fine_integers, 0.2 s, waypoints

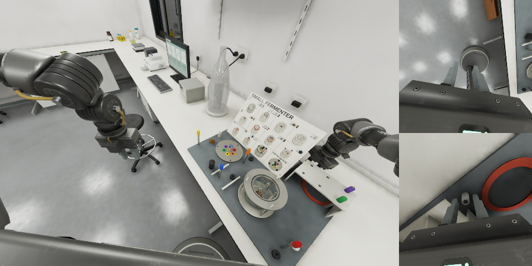R 553 -536 41, -3 13 -99, -97 -24 0, 34. L 379 282 281, 0 0 -100, 6 -100 0, 34. Base. Camera 131 8 683, 69 7 -72, 10 -99 0
55328,-53617,4136,-24078,18778,1673,3431,37909,28247,28103,-31398,-909,78,3351,0,0,0

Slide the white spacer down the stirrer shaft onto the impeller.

55292,-53567,4121,-24078,18777,1669,31,37893,28243,28108,-31397,-909,78,3351,1,0,3
